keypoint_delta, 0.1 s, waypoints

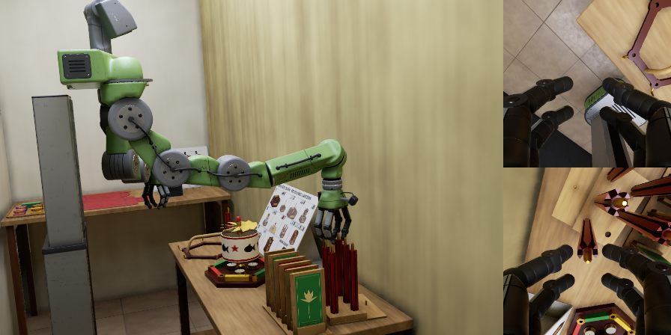R 225 437 1481, 0 100 0, -75 -1 -66, 30, tips 19 -22 147, 18 24 147, -18 24 147, -18 -23 147. L -433 442 2120, 0 100 -1, 89 0 -46, 30, tips 18 23 147, 18 -23 147, -18 -23 147, -18 23 147. Base. Camera 642, -1 14 99, 100 6 0

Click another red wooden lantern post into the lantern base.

R500506500493499495508500507t500505500i500495500m500495500r500506500 L500500500503501499496500503t500500500i500501500m500501500r500499500 B500501500
